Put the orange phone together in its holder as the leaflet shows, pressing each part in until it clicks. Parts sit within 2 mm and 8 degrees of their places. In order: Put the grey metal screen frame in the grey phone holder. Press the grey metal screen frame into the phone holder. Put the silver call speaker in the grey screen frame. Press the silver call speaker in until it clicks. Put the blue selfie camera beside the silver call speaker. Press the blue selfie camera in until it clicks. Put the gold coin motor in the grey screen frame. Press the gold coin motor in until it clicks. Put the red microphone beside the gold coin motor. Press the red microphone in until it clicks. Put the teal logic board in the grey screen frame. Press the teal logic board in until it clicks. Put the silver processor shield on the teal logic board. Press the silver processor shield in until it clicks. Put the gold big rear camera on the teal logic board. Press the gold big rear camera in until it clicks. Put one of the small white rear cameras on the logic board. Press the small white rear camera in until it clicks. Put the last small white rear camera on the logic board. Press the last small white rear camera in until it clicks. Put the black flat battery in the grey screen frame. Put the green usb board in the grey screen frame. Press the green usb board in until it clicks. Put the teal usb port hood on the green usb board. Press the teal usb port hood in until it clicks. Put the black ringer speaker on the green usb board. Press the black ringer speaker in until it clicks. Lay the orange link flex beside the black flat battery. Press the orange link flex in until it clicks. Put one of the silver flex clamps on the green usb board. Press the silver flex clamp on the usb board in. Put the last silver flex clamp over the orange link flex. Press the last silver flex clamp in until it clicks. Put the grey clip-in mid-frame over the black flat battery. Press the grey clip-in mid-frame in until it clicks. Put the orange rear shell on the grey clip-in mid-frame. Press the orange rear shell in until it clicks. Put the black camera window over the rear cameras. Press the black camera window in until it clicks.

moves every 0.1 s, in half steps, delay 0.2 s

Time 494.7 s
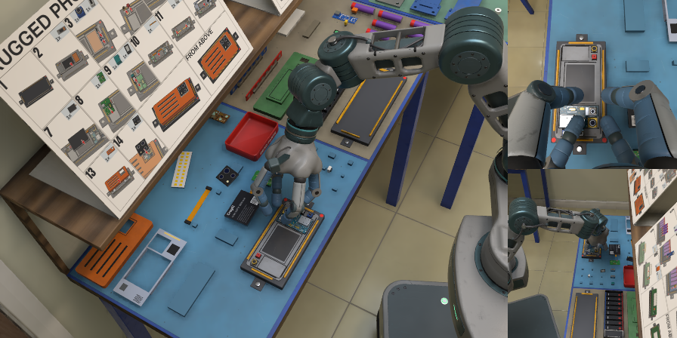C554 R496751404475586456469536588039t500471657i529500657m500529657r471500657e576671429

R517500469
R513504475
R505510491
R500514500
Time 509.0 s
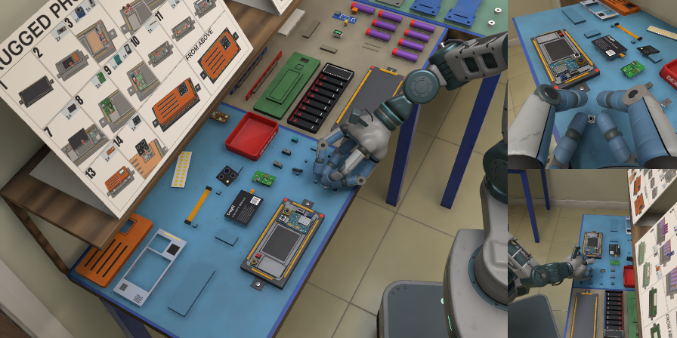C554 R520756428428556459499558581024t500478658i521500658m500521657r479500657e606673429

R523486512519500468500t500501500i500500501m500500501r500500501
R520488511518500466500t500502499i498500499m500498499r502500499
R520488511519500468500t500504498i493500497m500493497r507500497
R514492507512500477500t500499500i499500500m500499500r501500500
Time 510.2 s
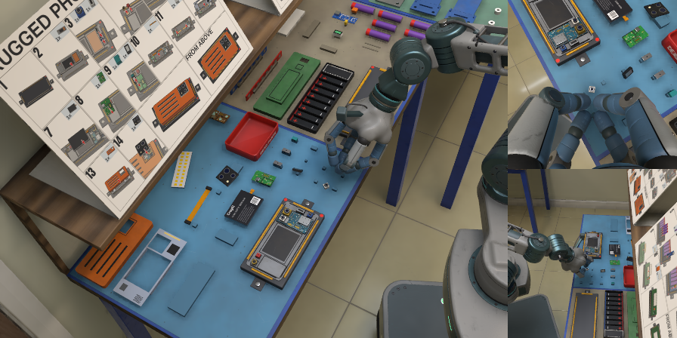C554 R528752432454585475519537591013t500483657i516500657m500516657r484500657e615672417

R507502497501512497500
R503502497501504497500
hold
R500500500500500500500
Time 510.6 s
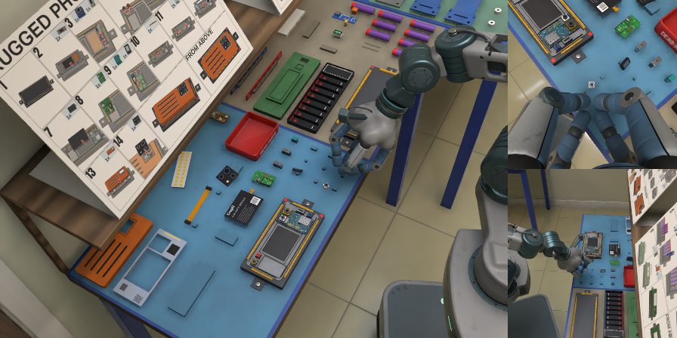C554 R530753431453586482531536588014t500483657i517500657m500517657r484500657e620672413

hold
R500500500
R477508492
R448518481
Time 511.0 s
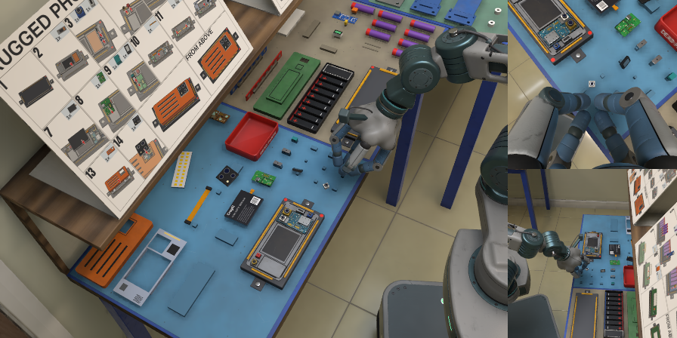C554 R531753431453586482532535588014t500483657i517500657m500517657r484500657e620672413

R442526477500502500500
R458528483
R479522492500500500500
R492516497
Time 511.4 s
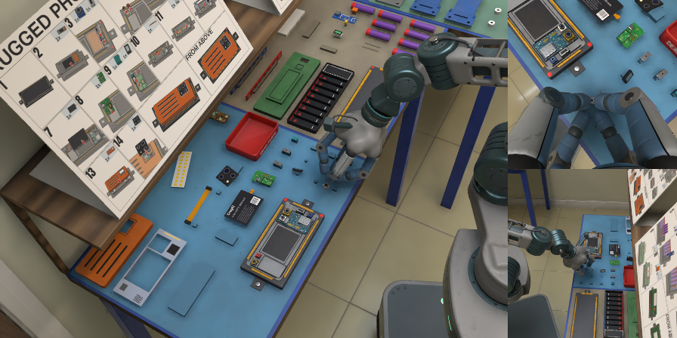C554 R522756428453586482532536588014t500483657i517500657m500517657r484500657e613672415

R497510499
R500506500t500501500i498500500m500499500r502500500
R500504500t500504500i495500500m500496500r504500500
Rr504500500
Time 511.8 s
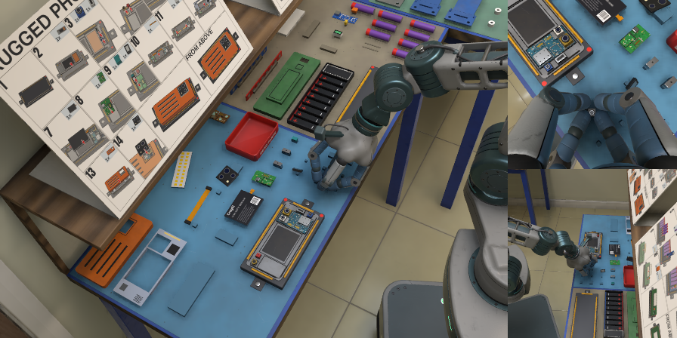C554 R519760427453587482532536588014t500483657i517500657m500517657r484500657e609672417

Rt500504500i495500500m500496500r504500500
Rt500504500i495500500m500496500r504500500
Rt500504500i495500500m500501500r499500500
Rt500505500i494500500
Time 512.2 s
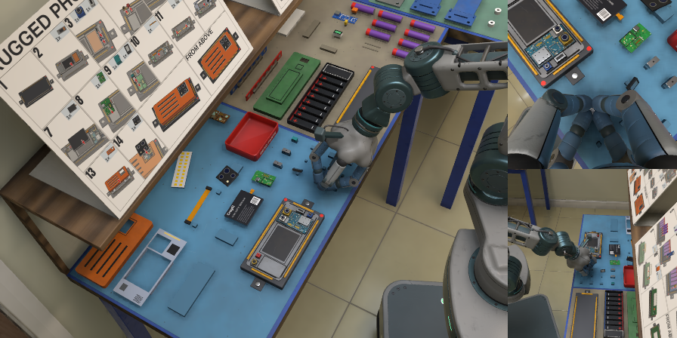C554 R519761427453587482532536588008t500487657i512500658m500514657r487500658e609672417

Rt500506500
Rt500503498i494500497m500495498r505500498
Rt500507496i488500493m500489496r512500496
Rt500508495i486500492m500487495r513500495
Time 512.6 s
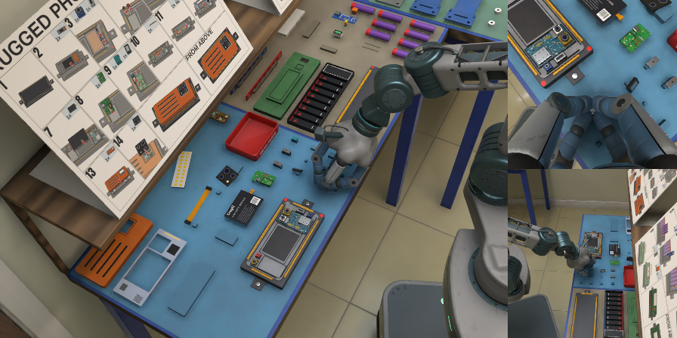C554 R519760427453586482532536588006t500489659i510500660m500515658r486500658e609672417

hold
Rt500508496
hold
R500498500
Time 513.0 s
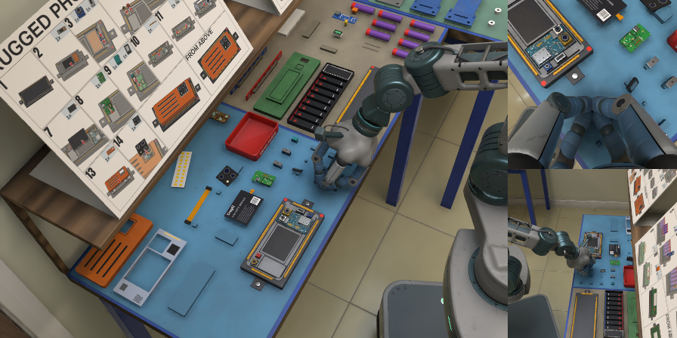C554 R519760427453586482532536588005t500490658i509500659m500513658r488500658e609672417

R500494500
R505484502
R518472506r512500494
R541468515
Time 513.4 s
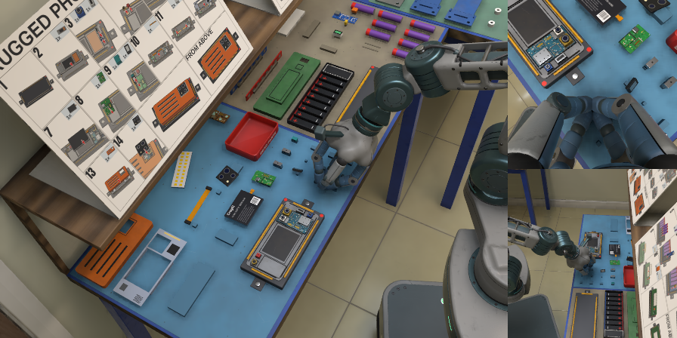C554 R519759427453586482532536588005t500490658i509500659m500513658r488500658e609672417

R563470525
R552480521
R524494510
R503502501
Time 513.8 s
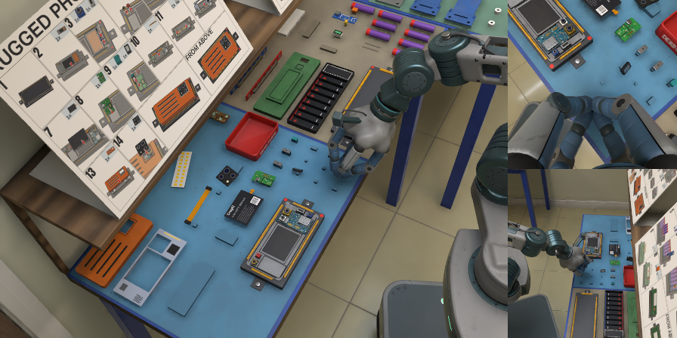C554 R529753431453586483533535588005t500490658i509500659m500513658r488500658e618672413

hold
hold
R481492482500518500500
R458484461500538500500e523512497
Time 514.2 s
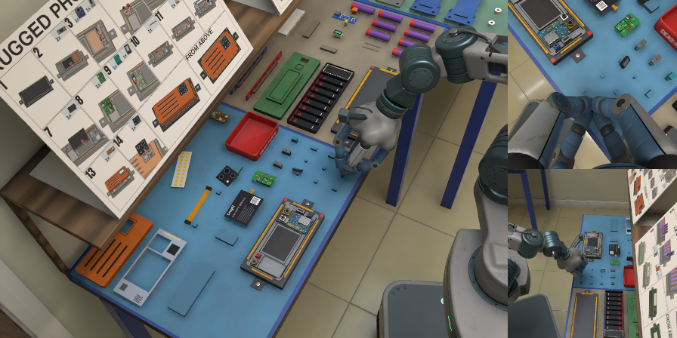C554 R530753431453586482532536588005t500490658i509500659m500514658r488500658e619672412

R435484439501556497500e512516523
R419488426501570497500e470512556
R411496418501578502500e409502562
R414502419502576504500
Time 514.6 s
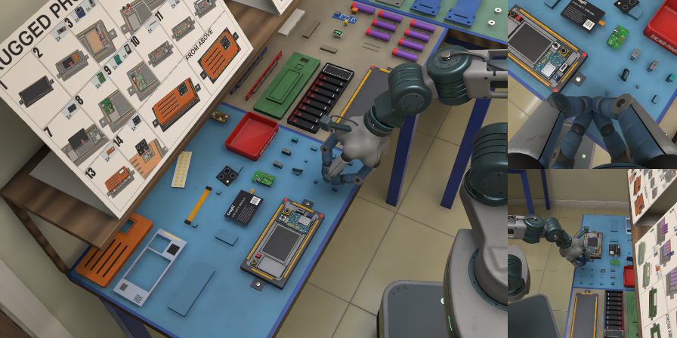C554 R520750422451587497559535573005t500490658i509500659m500514658r488500658e622674413

R431512436503560503500
R454518454503542501500
R480512478503522501500
R493504494
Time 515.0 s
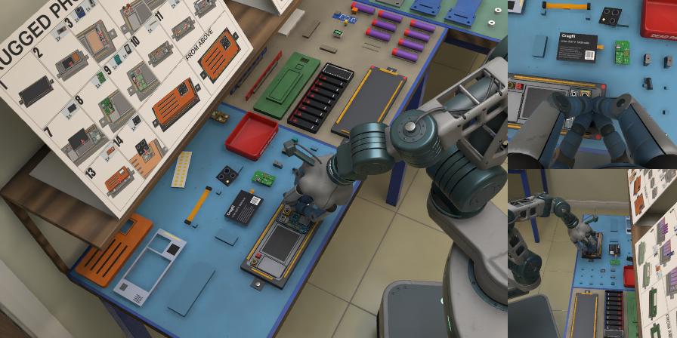C554 R504752408455587521586535537005t500490658i509500659m500514658r488500658e598673419

hold
hold
hold
R499506498
R498512496
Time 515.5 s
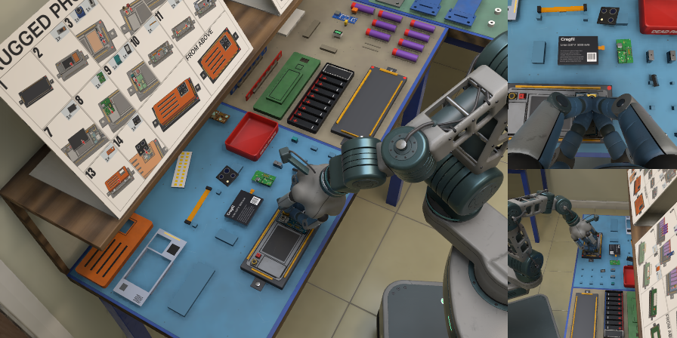C554 R502753406456587525588535532005t500490658i509500659m500514658r488500658e591672416

R497512499
R498508501
R500506500
R500506500
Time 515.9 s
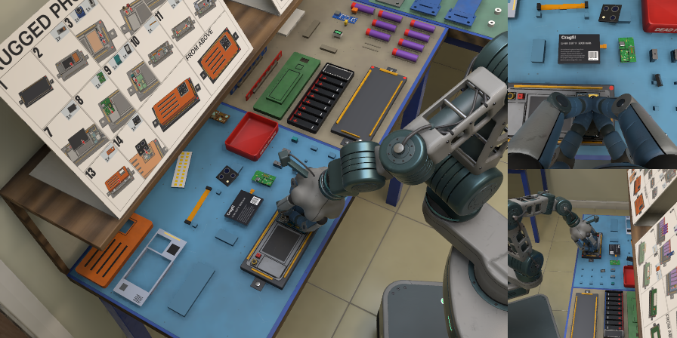C554 R502755406456586525588535532005t500490658i509500659m500514658r488500658e590672415

R501504502
R501504502
hold
R500506500
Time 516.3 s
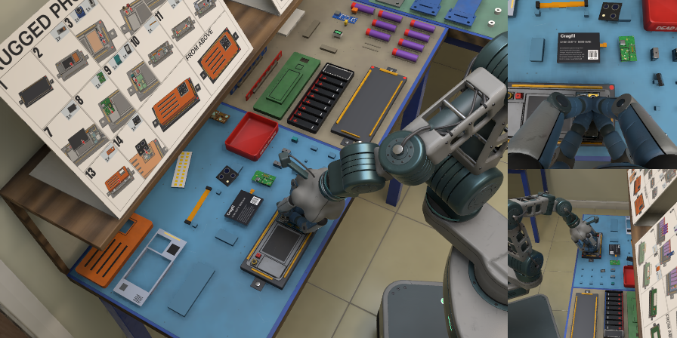C554 R502756406456587525588535532005t500490658i509500659m500513658r488500658e590672415

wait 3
Rm500488494
R500504500t500505497i492500495m500492495r508500495
R500500500t500498499i501500498m500498498r501500498
R500494500t500494499i507500499m500503499r496500499
R500486500t500495500i506500499m500502500
R500482500498500501500t500485500i516500500m500515500r484500500
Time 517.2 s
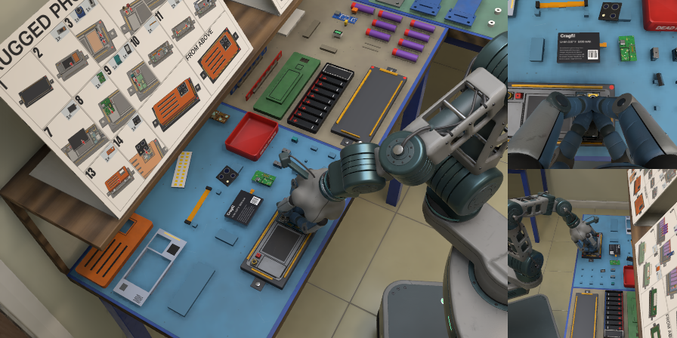C554 R502756406456587525588535532006t500489658i510500658m500514658r488500658e590672415

R500482500t500486500i515500500m500515500r485500500
R500484500
R500488500m500505500
hold
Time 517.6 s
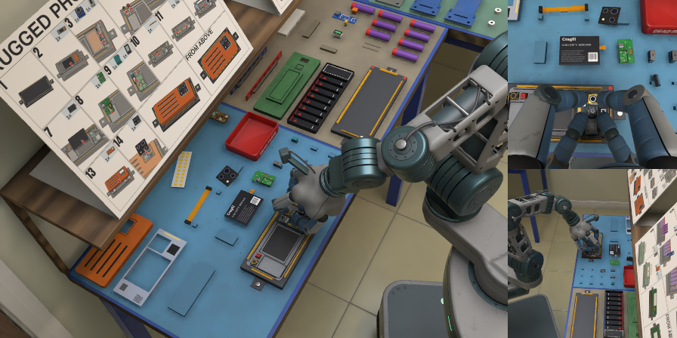C554 R502752406456587524588536532030t500475658i524500658m500524658r476500658e591672416

hold
hold
R505494496t500512500i488500500m500488500r512500500
R512490493500502500500
R521488489t500506500i494500500m500494500r506500500
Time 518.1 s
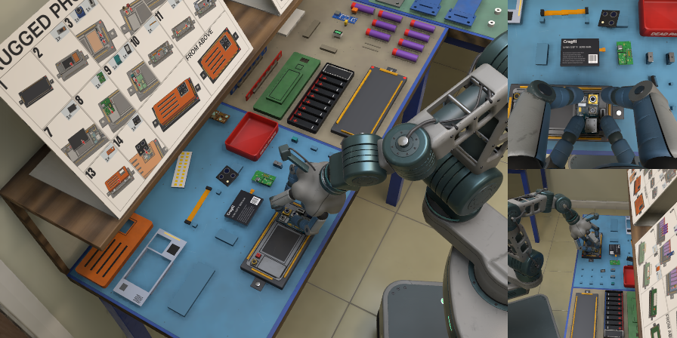C554 R502751406456587524588536532039t500471657i529500658m500529657r471500657e592672416

R527490486502504499500t500506497i489500495m500490496r510500496
R530494483t500502500i497500500m500497500r503500500
R529498481500504500500t500506498i491500497m500492497r508500497
R524502485t500509496i486500493m500486493r514500493
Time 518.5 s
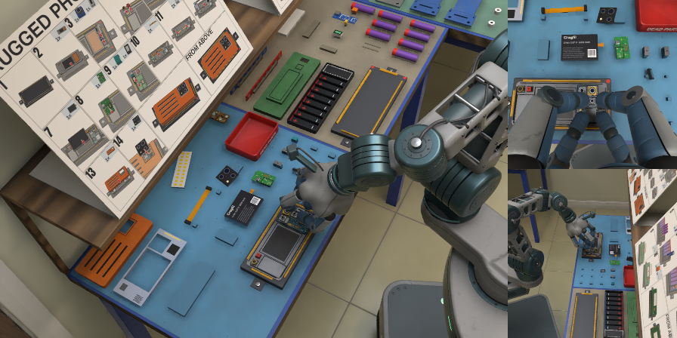C554 R506748404456586525588536531017t500482657i518500657m500518657r481500657e593673419

R515504489t500498501i502500501m500502501r498500501
R508502494t500496502r495500503
R504500498
Rt500499501
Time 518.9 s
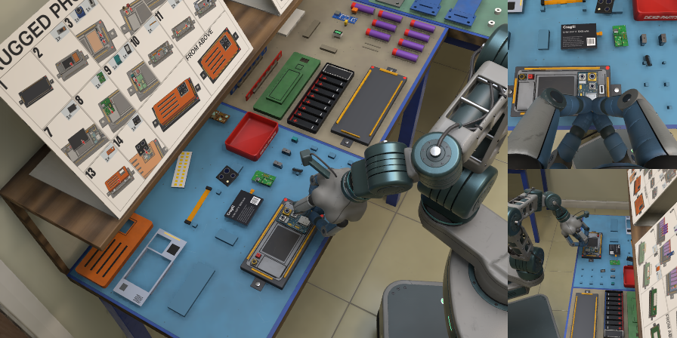C554 R511748401456586526589536529005t500487655i511500655m500512655r489500654e592674422

hold
R496500502
R486506508
R474510515499502498500
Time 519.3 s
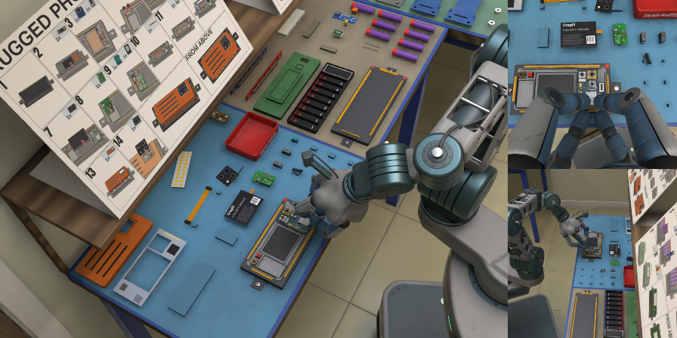C554 R512749400457586526589536529014t500483657i516500657m500516657r484500657e592674422

R467512520
R467512520
R469516520501500502500
R474520515
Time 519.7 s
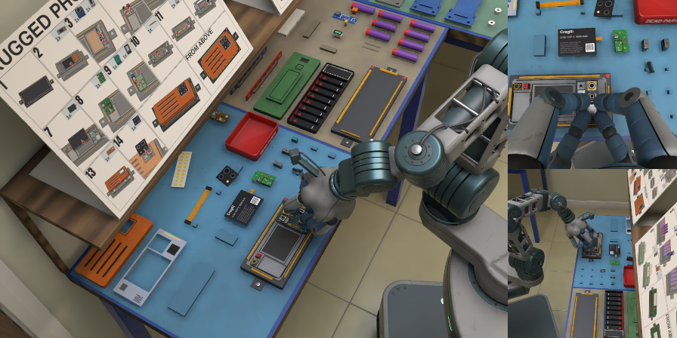C554 R506751404458587526590535528014t500483658i516500657m500516657r484500657e592673418

R484516509
R495512504
R501508502
R500506500
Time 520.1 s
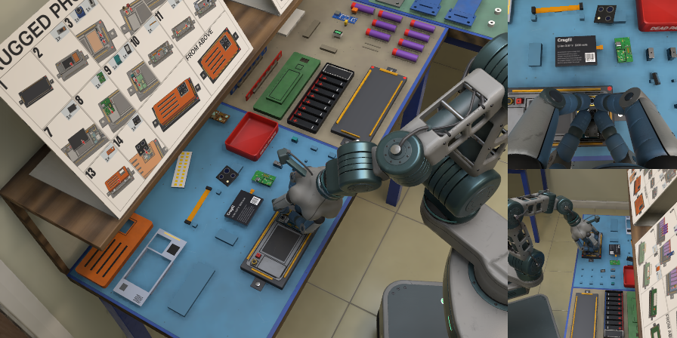C554 R501754407458587526589535528014t500483658i516500657m500516657r484500657e589672414

hold
hold
hold
Rt500505500i496500500m500496500r504500500
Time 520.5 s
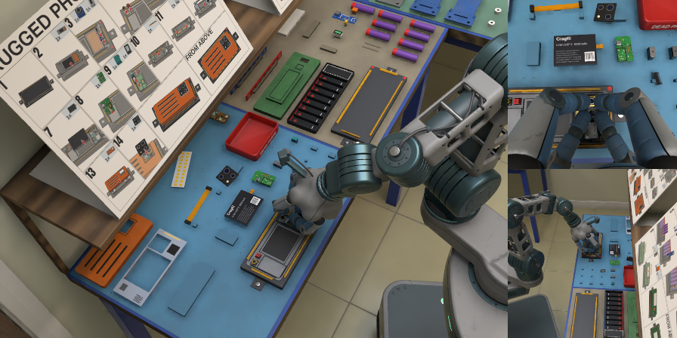C554 R501755407457587526589535528014t500483658i516500657m500516657r484500657e589672414

hold
Rt500505500i496500500m500496500r505500500
Rt500505500i496500500m500496500r505500500
Rt500506500i495500500m500501500r500500499
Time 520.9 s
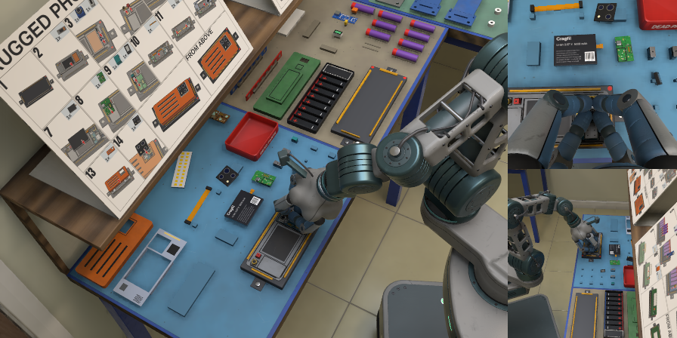C554 R501755407457587526589535528007t500488658i513500657m500514657r487500657e589672414

Rt500506499i495500500m500501500r500500499
R500502500i494500499m500500499r500500499
Rt500506497i494500497m500494498r507500498
Rt500509495i490500493m500489495r512500495
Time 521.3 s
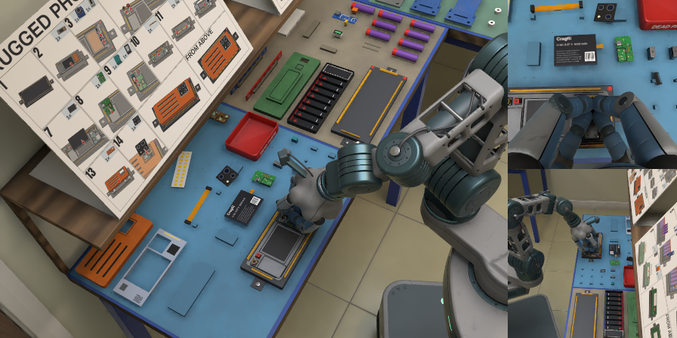C554 R501755407457587526589535528005t500490659i512500659m500514658r486500658e589672414

Ri489500493m500489495r512500495
hold
hold
R500496500
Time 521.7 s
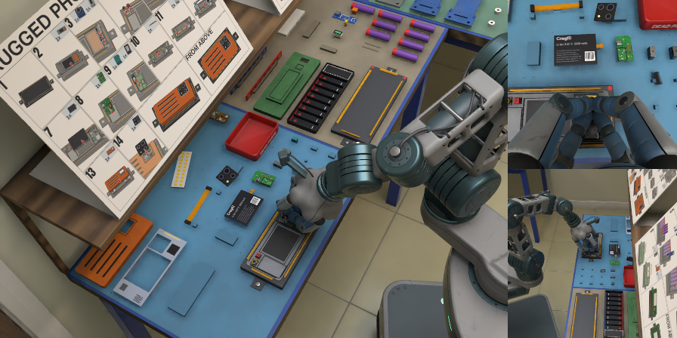C554 R501756407457587526589535528003t500491659i511500658m500513658r487500658e589672414

R502492499
R508482494
R519474490
R542472476
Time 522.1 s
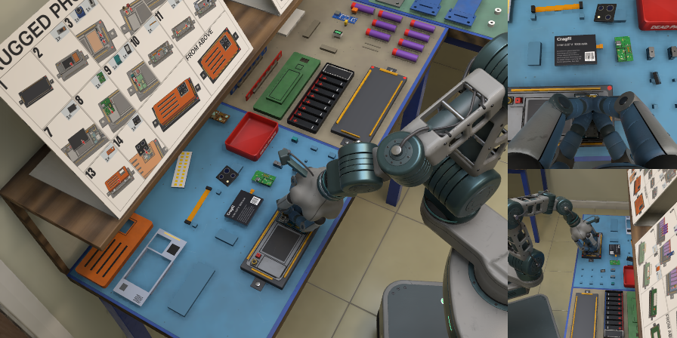C554 R502754406457587526589535528003t500491658i511500658m500513658r487500658e589672414

R559476464
R541486474r512500494
hold
R502502499
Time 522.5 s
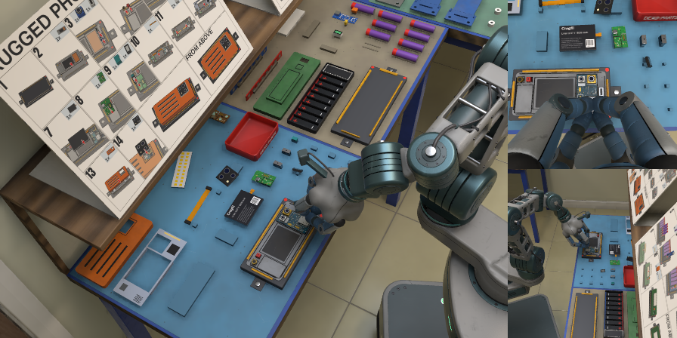C554 R511749401456586526589536529003t500491658i511500658m500513658r487500658e592674421

hold
hold
R478502514500498500500
R454508526
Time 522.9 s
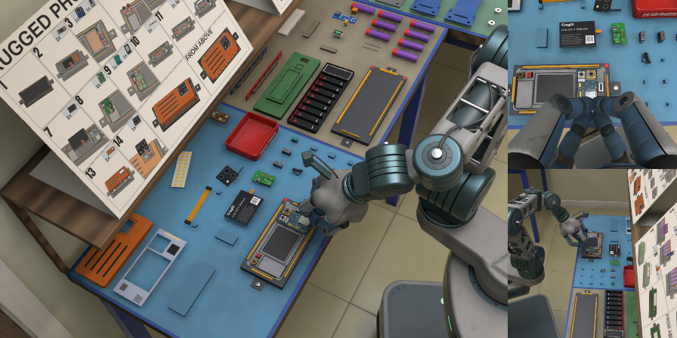C554 R512749400457587526589535528003t500491658i511500658m500513658r487500658e592674422

R453518528500498500500
R464526522500496500500
R481518512
R493506505
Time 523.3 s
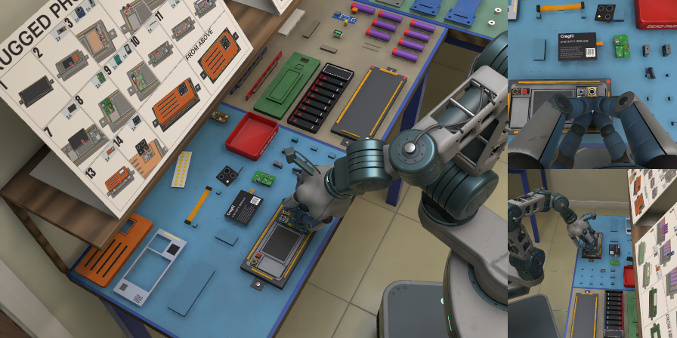C554 R504752405458587526589535530003t500491658i511500658m500513658r487500658e591673417

hold
hold
R499504498
R499510498
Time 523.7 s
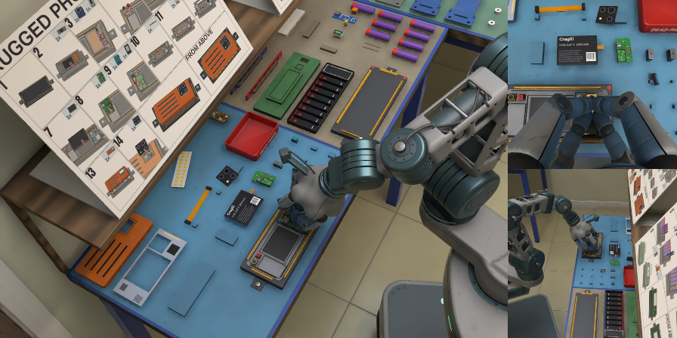C554 R502753406457587525589535531003t500491658i511500658m500513658r487500658e590672415

R499510498
R500508500
R500506500
R500506500
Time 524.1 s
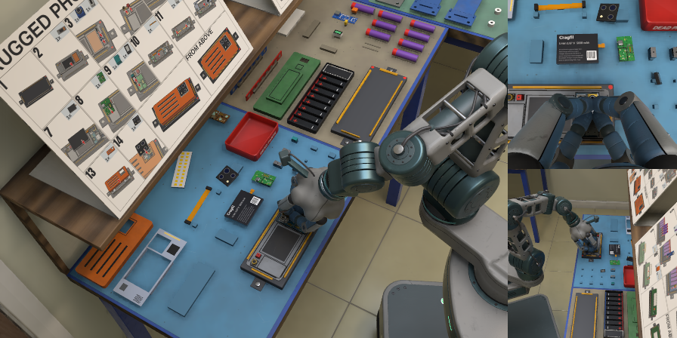C554 R502755406457587525588535530003t500491658i511500658m500513658r487500658e590672415

hold
R501504502
hold
R500504500
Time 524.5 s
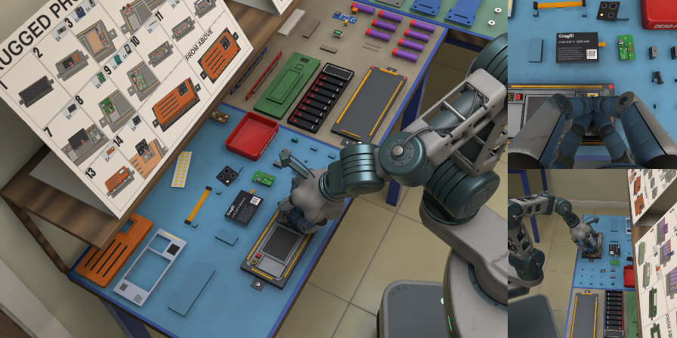C554 R502756406457587525588535531003t500491658i511500658m500513658r487500658e590672414

hold
R497504499
R497506499
R498506501
R498502501t500504496i493500496m500492496r508500495
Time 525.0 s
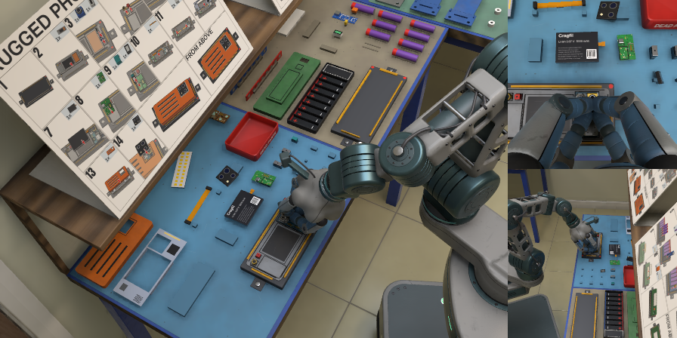C554 R502756406457587525588535530003t500491658i511500658m500513658r488500658e589672414

R500500500t500498498i500500498m500499498r501500498
R500494500t500493499i505500499m500503499r497500499
R500486500i505500500m500503500r496500500
R500480500t500488500i516500501m500515501r485500500
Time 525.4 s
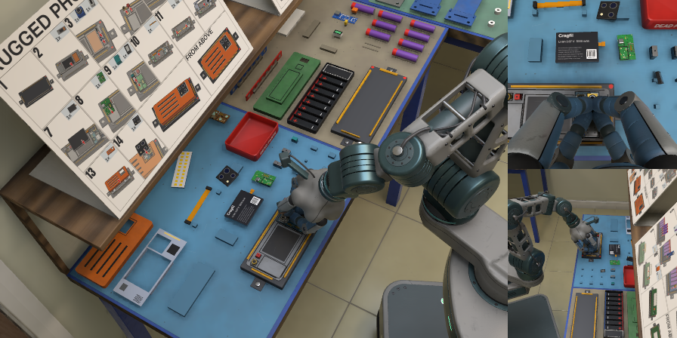C554 R502756406457587525589535531004t500490658i511500657m500513657r487500658e590672414

R500480500t500486500m500515500r485500500
R500484500i511500500m500511500r489500500
R498490501
R498496501
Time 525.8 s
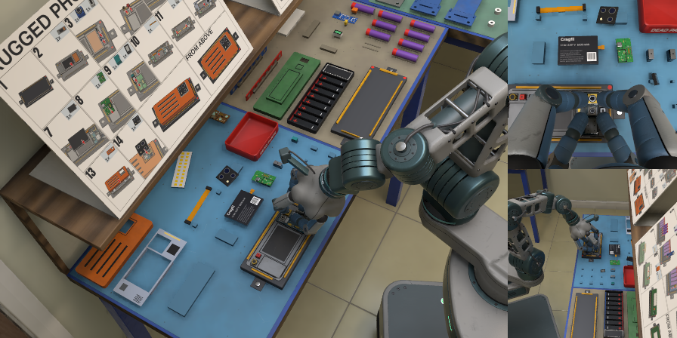C554 R502752406457587525588535531028t500477657i524500658m500524658r476500658e591673415

R500498500i501500500
hold
hold
R482500493
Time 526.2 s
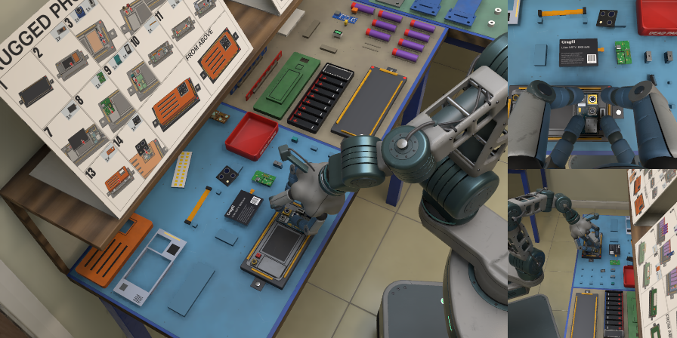C554 R502751406457587525588535531038t500471657i529500658m500529657r471500658e591673415

R468500485
R475506487
R491510495
R501510502
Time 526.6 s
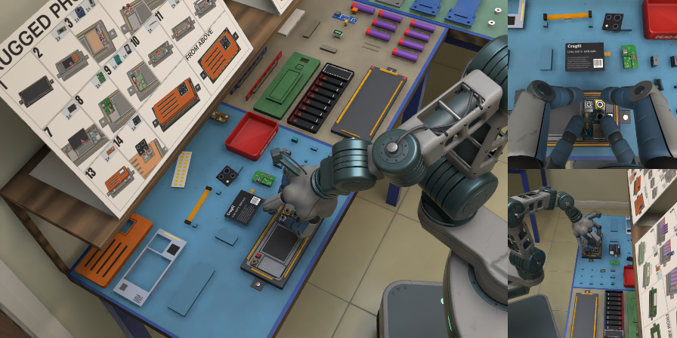C554 R498751404457587525589535531038t500471657i529500658m500529657r471500658e588672413

R501508502
R500506500
R502502499
hold
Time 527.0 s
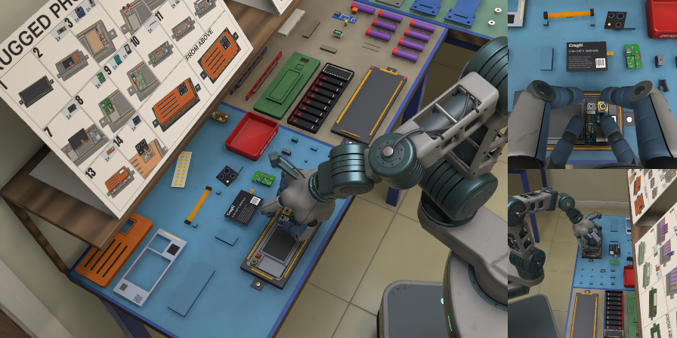C554 R498753404457587525589535531038t500471657i529500658m500529657r471500658e586672412

R499502498
R497502499
R498502501
R498504501
